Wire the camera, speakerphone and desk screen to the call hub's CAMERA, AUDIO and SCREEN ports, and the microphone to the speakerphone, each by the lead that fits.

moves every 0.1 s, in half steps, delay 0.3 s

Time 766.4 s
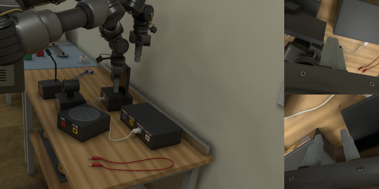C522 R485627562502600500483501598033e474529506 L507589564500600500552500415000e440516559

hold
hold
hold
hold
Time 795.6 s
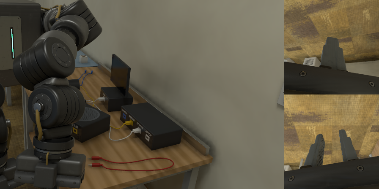C522 R439629361512598487573500568028e383545341 L468608344499595469600500498000e464532430

L504498503 B499500495
B493500499
B482500500
B468500501
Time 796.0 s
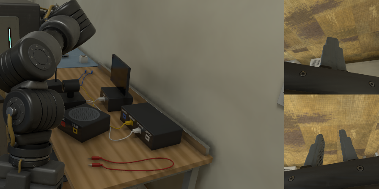C522 R433629357511598487576500565028e374545341 L461608340498595469600500492000e461532424

B457500501
R495494507 B447500501
B440500500
B437500500
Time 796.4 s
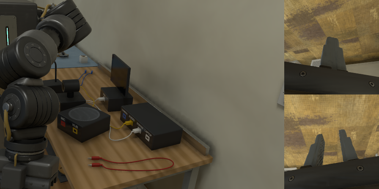C522 R427629364511599487576500565028e369545346 L456609346497595470600500492000e456532430

B437500500
B439500501
B445500501
B453500500
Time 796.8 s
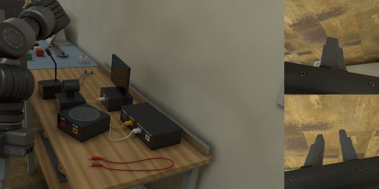C522 R410628384511598487576500565028e353545365 L438608366498595469600500492000e440532448

B464500500
B476500500
hold
B498500504
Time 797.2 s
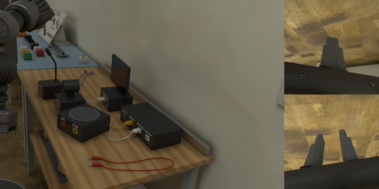C522 R395628401512598486576500565028e337545383 L423607384498595469600500492000e424532466

B501500512
B500500522
R501498504 L501498504 B500500531
R501496506 B500500539
